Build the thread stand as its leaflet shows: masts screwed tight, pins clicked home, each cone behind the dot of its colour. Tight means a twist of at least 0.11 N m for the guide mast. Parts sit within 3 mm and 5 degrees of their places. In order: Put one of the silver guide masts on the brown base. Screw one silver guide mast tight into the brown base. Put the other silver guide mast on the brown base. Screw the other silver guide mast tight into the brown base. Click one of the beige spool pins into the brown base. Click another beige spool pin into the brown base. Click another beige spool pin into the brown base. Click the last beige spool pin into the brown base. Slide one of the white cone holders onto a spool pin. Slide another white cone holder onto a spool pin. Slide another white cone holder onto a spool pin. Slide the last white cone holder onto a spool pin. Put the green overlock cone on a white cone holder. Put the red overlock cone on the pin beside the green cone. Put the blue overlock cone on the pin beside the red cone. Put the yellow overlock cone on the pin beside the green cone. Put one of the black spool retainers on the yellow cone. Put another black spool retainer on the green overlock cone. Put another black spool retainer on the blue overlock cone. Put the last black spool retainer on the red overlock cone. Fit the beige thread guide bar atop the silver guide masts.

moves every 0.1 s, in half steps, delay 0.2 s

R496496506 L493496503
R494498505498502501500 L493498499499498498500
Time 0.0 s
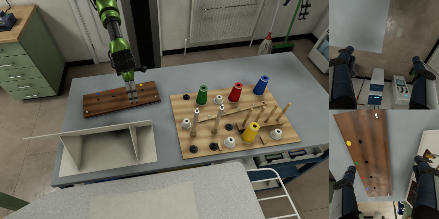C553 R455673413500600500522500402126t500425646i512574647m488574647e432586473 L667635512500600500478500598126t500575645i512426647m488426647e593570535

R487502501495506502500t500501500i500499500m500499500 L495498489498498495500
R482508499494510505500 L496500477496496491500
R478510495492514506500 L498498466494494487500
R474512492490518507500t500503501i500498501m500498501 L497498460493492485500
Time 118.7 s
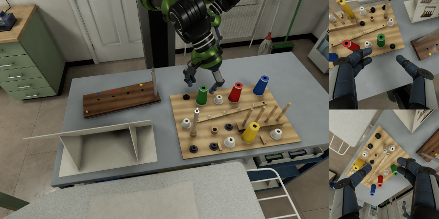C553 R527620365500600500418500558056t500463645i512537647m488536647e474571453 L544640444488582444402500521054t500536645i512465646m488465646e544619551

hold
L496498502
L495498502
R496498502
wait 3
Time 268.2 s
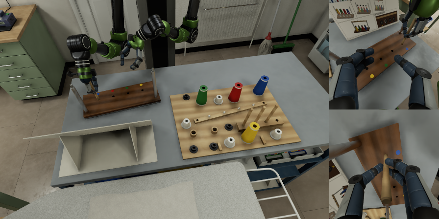C553 R405680418500600500492500600000t500491645i512510647m488507646e428675501 L449662444463557427411500546044t500531645i512470647m488470647e531677533

R502510504
R501514502t500504499i500494498
R500516500i500495498m500498499
R500516500t500505498
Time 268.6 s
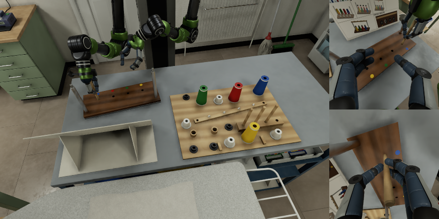C553 R405681419500600500492500600000t500492645i512509647m488507646e428676502 L449662444463557427411500546044t500531645i512470647m488470647e531677533

R501514502
R502514504
L501498502
R502510504
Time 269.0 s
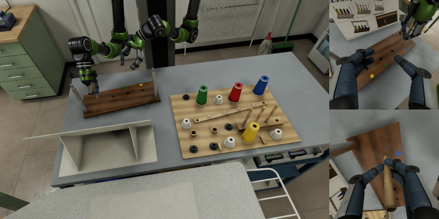C553 R405683419500600500492500600000t500493644i512508646m488506645e428676503 L449662444463557427411500546044t500531645i512470647m488470647e531677533

hold
hold
R500506500
R499506498
R499508498
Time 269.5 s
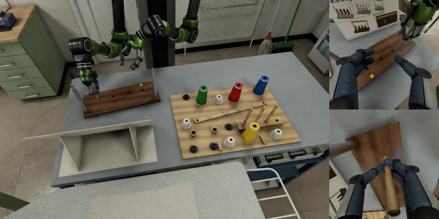C553 R405684418500600500492500600000t500494644i512507645m488505645e429676503 L449662444463557427411500546044t500531645i512470647m488470647e531677533

R500510500
R501512502
R501514502
R501514502
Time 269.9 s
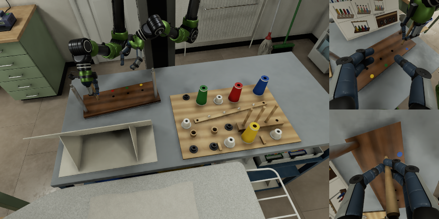C553 R405685418500600500492500600000t500494644i512506645m488505645e429676503 L449662444463557427411500546044t500531645i512470647m488470647e531677533

R502514504
R503510503
R503508503
hold
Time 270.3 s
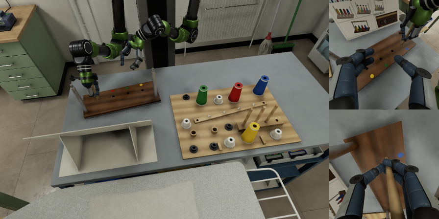C553 R405687418500600500492500600000t500495644i512505645m488505645e429676504 L449662444463557427411500546044t500531645i512470647m488470647e531677533

Rm500499500
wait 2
R500502500
R501502497
hold
R502504499
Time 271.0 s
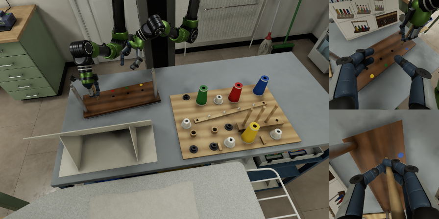C553 R405687418500600500492500600000t500495644i512505645m488505645e429676504 L449662444463557427411500546044t500531645i512470647m488470647e531677533

R502508499t500501500
R503510501
R501512502
R501512502i500499500
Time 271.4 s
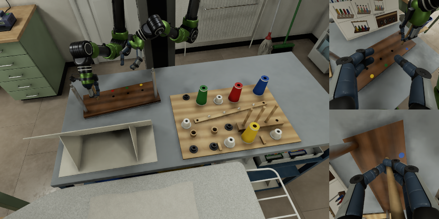C553 R405687417500600500492500600000t500495644i512505645m488505645e429676504 L449662444463557427411500546044t500531645i512470647m488470647e531677533

hold
hold
hold
R500510500
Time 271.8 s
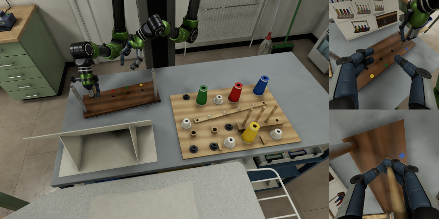C553 R405688417500600500492500600000t500495644i512505645m488505645e429676504 L449662444462557427411500546044t500531645i512470647m488470647e531677533

R501512502
R499514503
R499514503
hold
R501512502
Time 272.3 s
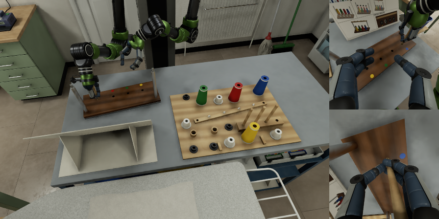C553 R405689417500600500492500600000t500495644i512505645m488505645e429676505 L449662444462557427411500546044t500531645i512470647m488470647e531677533

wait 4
R500510500
R499512498
R498514496
R499516498
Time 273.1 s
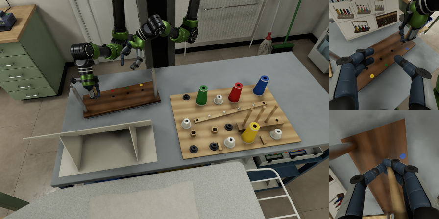C553 R405689417500600500492500600000t500495644i512505645m488506645e429676505 L449662444462557427411500546044t500531645i512470647m488470647e531677533

R500518500
hold
hold
hold
R498518501
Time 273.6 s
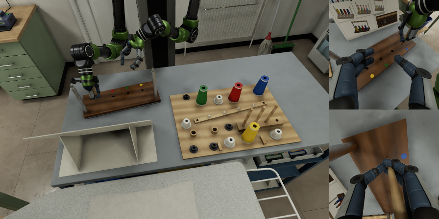C553 R405690416500600500492500600000t500495644i512505645m488506646e429676504 L449662445462557427411500546044t500531645i512470647m488470647e531677533

hold
hold
R498520501
R497522499
R497524499
R498526501
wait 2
R498520501
R499514503
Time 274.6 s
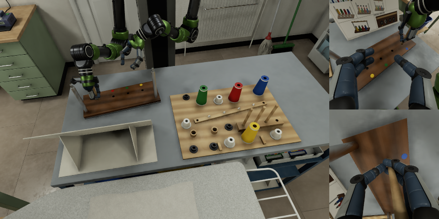C553 R405690416500600500492500600000t500495644i512505645m488507646e429676504 L449662445462557427411500546044t500531645i512470647m488470647e531677533

R499506503
R500500504
R500494504
R500490504m500497499
R499488503
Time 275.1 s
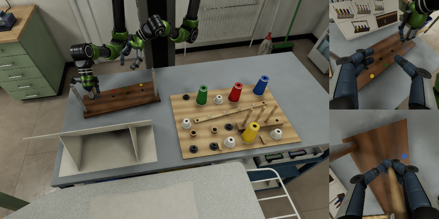C553 R405689416500600501492499600000t500495644i512506645m488507646e429676504 L449662444463557427411500546044t500531645i512470647m488470647e531677533

R499486503
R499486503t500502500
R501488502498500501500
R501490502i500498500
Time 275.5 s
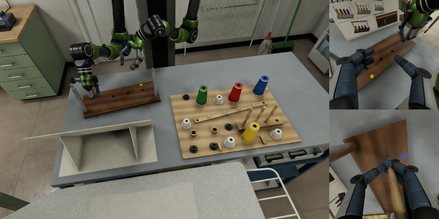C553 R405688416500600500492500600000t500495644i512505645m488507646e429676504 L449662444463557427411500546044t500531645i512470647m488470647e531677533

Rt500502499m500497499
hold
Ri500497499m500497499
Rt500502499
hold
R501496502m500497499
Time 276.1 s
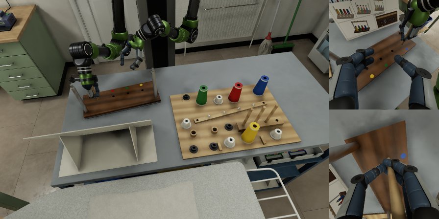C553 R405687416500600500492500600000t500496644i512505646m488505646e429676504 L449662444463557427411500546044t500531645i512470647m488470647e531677533

R501492502
R501488502
R501486502
R501484502
R503484503
R503484503
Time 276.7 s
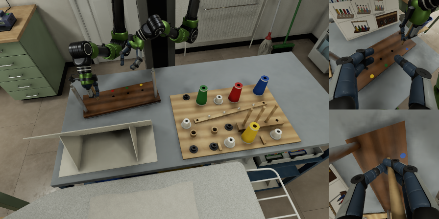C553 R405686416500600500492500600000t500496644i512505646m488505646e429676503 L449662444463558427411500546044t500531645i512470647m488470647e531677533

hold
R501494502
hold
hold
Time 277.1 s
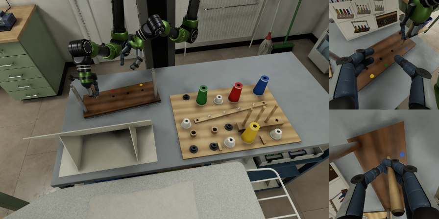C553 R405685416500600499492501600000t500496644i512505646m488505646e428676503 L449662444463557427411500546044t500531645i512470647m488470647e531677533

R500498504t500501499i500499499m500498499
R501498506t500498500i500501500m500501500
R501494511t500487502i500512501m500511501
R501490513t500493502i500506501m500506501
R501486513t500487501i500515501m500514500
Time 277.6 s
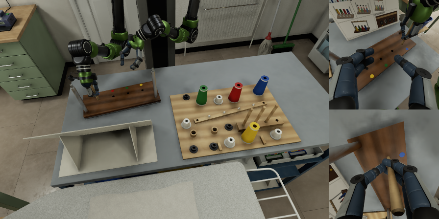C553 R405685417500600499492501600000t500492644i512507646m488507646e428676503 L449662444463557427411500546044t500531645i512470647m488470647e531677533

R499484512t500496500i500509501m500508500
R492484512t500490500i500518501m500516500
R483484512t500497500i500512501m500510500
R471484513t500490500i500520500m500518500
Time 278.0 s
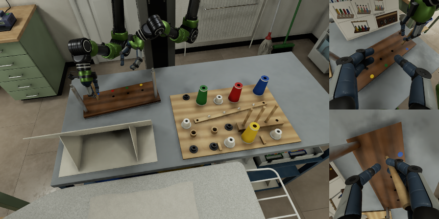C553 R404683418500600499492501600018t500482646i512516646m488517646e428676503 L449662444463558427411500546044t500531645i512470647m488470647e531677533

R466486511t500487500m500513500
R471490509t500488500i500508500m500508500
Ri500501500m500502500
hold
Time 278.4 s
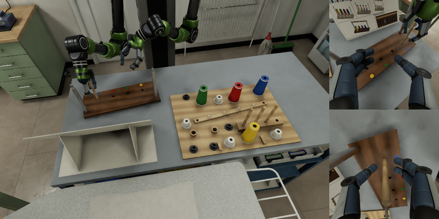C553 R399681420500600499492501600048t500469646i512534646m488534646e426675502 L449662444462557427411500546044t500531645i512470647m488470647e531677533

hold
hold
R481496511t500498500i500501500m500501500 L514496502502496499500
R461494520t500497500i500502500m500502500 L528494503504492498500
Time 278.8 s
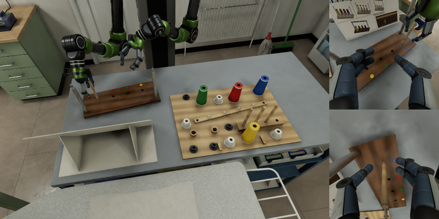C553 R399681420500600500492500600050t500466646i512534647m488534646e426675502 L449662444463557427411500546044t500531645i512470647m488470647e531677533

R445492529 L542490501506486499500
R442492533t500496500i500504500m500504500 L549488502506482499500t500499500i500501500m500501500
R443494535500502496500t500496500i500504500m500504500 L558484498508478498500
R442496533499506489500i500504500m500504500 L565482497507476497500
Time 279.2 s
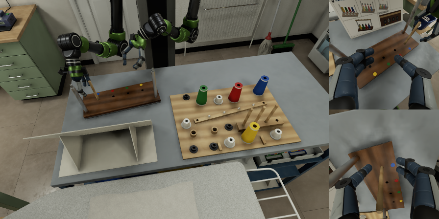C553 R390680424500600499492501600057t500462646i512536647m488536646e424675502 L455661444469560427408499539044t500531645i512470647m488470647e532677534

R441500534499508483500t500494500i500506500m500506500 L574482495509474496500
R441500534499510478500t500496500i500504500m500504500 L582480496512472497500i500501500
R441502534500512476500t500491500i500509500m500509500 L591480496514468496500t500499500m500501500
R441502536500512476500t500496500i500504500m500504500 L598478497514466496500
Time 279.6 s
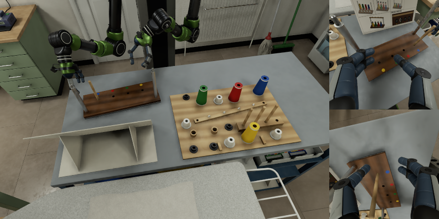C553 R381680428508600499496501600066t500457646i512541647m488541646e419674503 L466658443479564426404499527043t500531645i512471647m488471647e534677534

R440502536500512476500t500490500i500510500m500510500 L604478492516462497500t500496499i500503499m500503499
R440500536499512474500t500496500i500504500m500504500 L605478485517460499500t500499500i500501500m500501500
R440500536499512474500t500490500i500511500m500511500 L601478476518460501500
R441500536499512474500t500496500i500505500m500504500 L595480468519460502500t500500501
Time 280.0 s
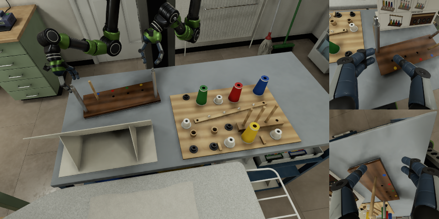C553 R370681434525597498504502600084t500449646i512550647m488550647e412673503 L485655441496572430400498504039t500528645i512473647m488472646e535677533

R445500534500512476500t500490500i500510500m500510500 L590480461521462503500
R450500530499510478500t500495500i500505500m500505500 L586482456521462503500
R460500523499508483500t500492500i500507500m500508500 L583482455521462503500
R469500519499506487500 L583482455521462503500m500501500
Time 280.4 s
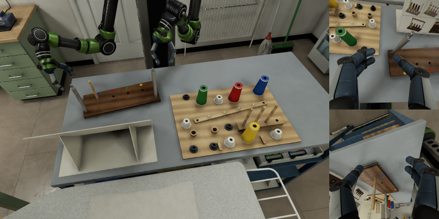C553 R361681439538593495510501599102t500440646i512559647m488559647e405670503 L500652435509580440402497482039t500528646i512472647m488472647e534675524

L585482455522460505500
R493498508 L588482453520462506500
L591484454520462506500
L595484457520462504500i500501500
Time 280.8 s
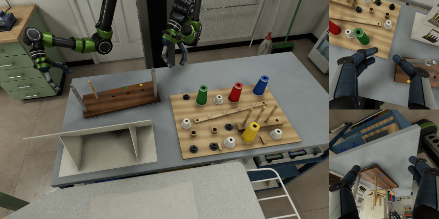C553 R358681441542591494513501599110t500435646i512562647m488563647e402669504 L514650427518587454408498460039t500528646i512472647m488473647e534671512

L596488456519464507500
L600490454515464509500
L604496453513466509500
L607498451509468511500
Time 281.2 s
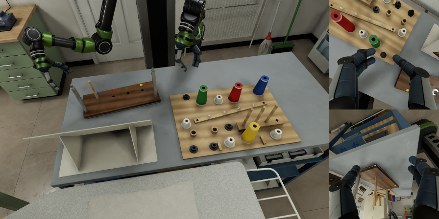C553 R358681441541591494513501599110t500435646i512562647m488563647e402669504 L530648420522592467419499442038t500528646i512473647m488473647e538666502

L609498450510468513500
L612500451508468514500
L612498451510468513500
L614498450509468511500
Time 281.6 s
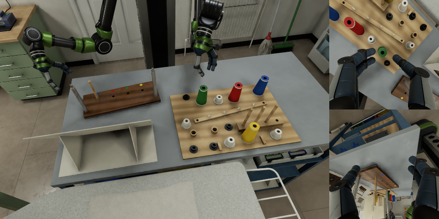C553 R358681441541591494513501599110t500435646i512562647m488563647e402669504 L548648412520595477431497428038t500528646i512473647m488473647e546661495

L614498450509468511500
L614498450508468512500
L614500450508468512500
L615500449508468512500t500499500i500501500m500501500
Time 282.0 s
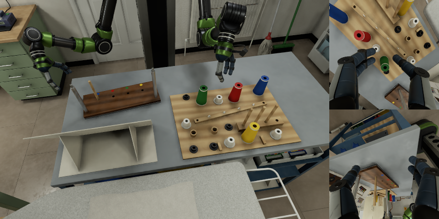C553 R358681441541591494513501599110t500435646i512562647m488563647e402669504 L564648404517597486444498417038t500528646i512473647m488473647e555655488

L614500450508468512500
L614502450508468514500
L609502450508468512500
L607504447508470512500
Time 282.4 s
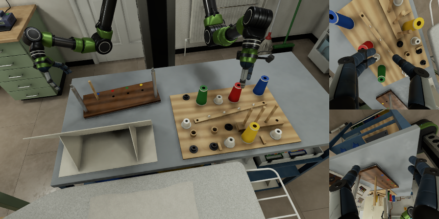C553 R358681441541591494513501599110t500435646i512562647m488563647e402669504 L583649396512599494460499408037t500527646i512474647m488474647e565646481

L603504442505470511500
L600506439503472512500
L593512438501474511500
L584524439500478509500
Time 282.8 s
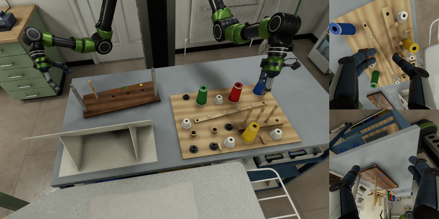C553 R358681441541591494513501599110t500435646i512562647m488563647e402669504 L600650386505600500477501403036t500527646i512474647m488474647e574634475

L561548457499484507500
L539570474
L517586490498496501500
L508590498
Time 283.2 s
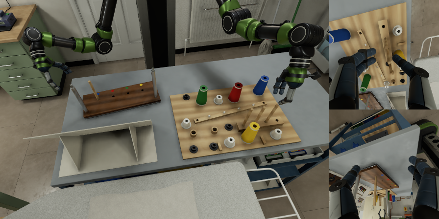C553 R358681441541591494513501599110t500435646i512562647m488563647e402669504 L612658378500600501487501401036t500527646i512474647m488474647e580623471

L504584500
L503576501
L503566501
L503558503
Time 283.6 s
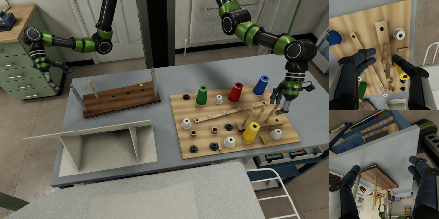C553 R358681441541591494513501599110t500435646i512562647m488563647e402669504 L613672377500600501487501401036t500527646i512474647m488474647e580626473

L502550504
L500542504
L499526503
hold
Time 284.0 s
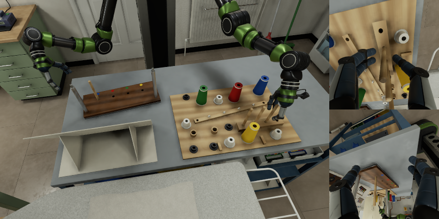C553 R358681441541591494513501599110t500435646i512562647m488563647e402669504 L613680377500600501487501401036t500527646i512474647m488474647e580628473

hold
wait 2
L497500503t500494500i500505500m500505500
L496500502
Lt500494500i500505500m500505500
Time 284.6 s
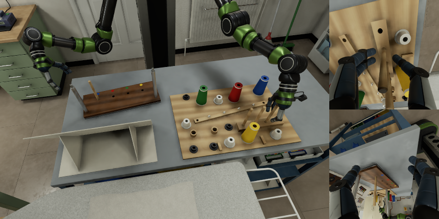C553 R358681441541591494513501599110t500435646i512562647m488563647e402669504 L613682377500600500487500401034t500526646i512475647m488475647e579628474

Lt500494500i500505500m500505500
Lt500494500i500505500m500505500
Lt500494500i500505500m500505500
L500498504t500494500i500505500m500505500
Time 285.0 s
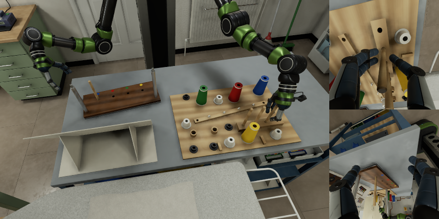C553 R358681441541591494513501599110t500435646i512562647m488563647e402669504 L612682377500600500487500401020t500518646i512481647m488481647e579628473

Lt500494500i500505500m500505500
Lt500494500i500505500m500505500
Lt500494500i500505500m500505500
Lt500494500i500506500m500505500
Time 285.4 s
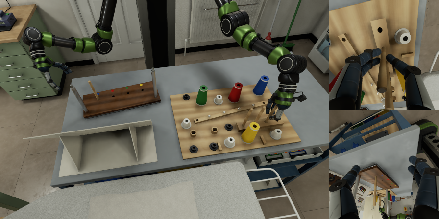C553 R358681441541591494513501599110t500435646i512562647m488563647e402669504 L612682377500600501487501401006t500510646i512487647m488487647e579628474

Lt500498500i500506500m500505500
Li500506499m500500499
Lt500496498i500503499m500502499
Lt500492497i500504498m500504498
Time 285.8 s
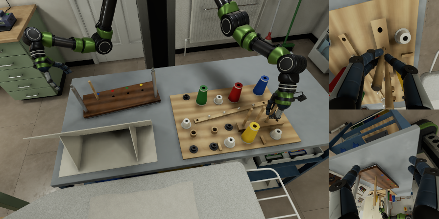C553 R358681441541591494513501599110t500435646i512562647m488563647e402669504 L612682377500600500487500401002t500509647i512491648m488490647e579628474

Lt500494497i500502498m500504499
Lt500495498i500503498
Lm500503499
hold
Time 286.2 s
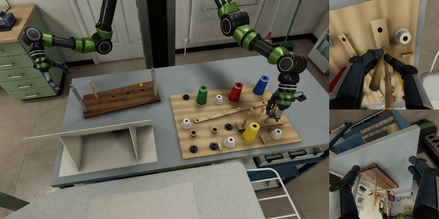C553 R358681441541591494513501599110t500435646i512562647m488563647e402669504 L612682377500600501487501401000t500507646i512490647m488490647e579628474

hold
L500496500
L498496496
L498492496
L499488498
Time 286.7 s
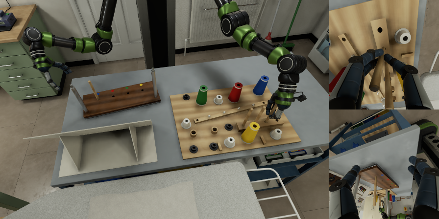C553 R358681441541591494513501599110t500435646i512562647m488563647e402669504 L612681376500600500487500401000t500507646i512490647m488490647e579628473

L500478500t500495498
L499470503
L499464503
L499460503
